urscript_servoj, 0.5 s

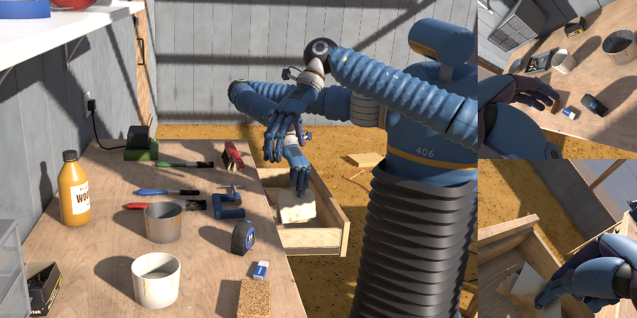R joints 89 82 -81 142 90 -51 -1, 467 -260 141, 2 5 -100, 49 87 5, 0, tips 17 28 144, 15 46 141, 6 38 69, -9 36 58. L joints 108 13 -74 93 64 -99 74, 741 -139 386, 0 0 -100, -100 0 0, 116, tips 15 27 139, 23 -111 142, 6 -111 142, -10 -112 137. Torso joints 242. Camera 1622 431 742, -73 -59 -35, -64 77 3
servoj([1.5609, 1.4244, -1.4153, 2.4727, 1.5687, -0.8947, -0.0088]) # right
rq_move(255) # right
set_thumb([0.017, 0.028, 0.144]) # right
set_index([0.015, 0.046, 0.141]) # right
set_middle([0.006, 0.038, 0.069]) # right
set_ring([-0.009, 0.036, 0.058]) # right
servoj([1.8894, 0.2226, -1.2963, 1.6157, 1.1145, -1.7357, 1.2922]) # left
rq_move(0) # left
set_thumb([0.015, 0.027, 0.139]) # left
set_index([0.023, -0.111, 0.142]) # left
set_middle([0.006, -0.111, 0.142]) # left
set_ring([-0.010, -0.112, 0.137]) # left
set_torso([0.242])

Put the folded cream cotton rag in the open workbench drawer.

servoj([1.4433, 1.4888, -1.4741, 2.4722, 1.4796, -0.7862, -0.0895]) # right
set_thumb([0.017, 0.060, 0.140]) # right
set_index([0.020, 0.020, 0.126]) # right
set_middle([0.006, 0.037, 0.067]) # right
set_ring([-0.009, 0.036, 0.057]) # right
